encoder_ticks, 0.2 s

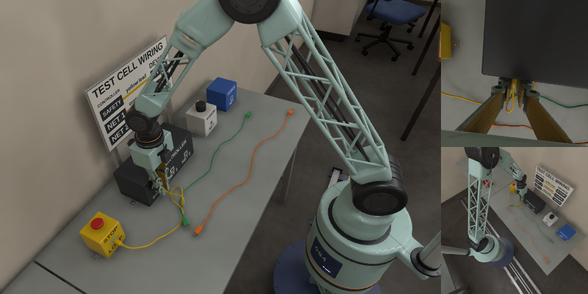R joints 44 33 114 0 34 15, 522 -475 71, -1 1 -100, -86 -51 0, 13. Torso joints 5. Base. Camera 704 252 977, -37 -61 -70, -85 53 -2
2549,2420,3341,2049,2437,2222,13,5,0,0,2048

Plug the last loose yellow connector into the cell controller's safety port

2551,2423,3336,2047,2433,2222,0,5,0,0,2048
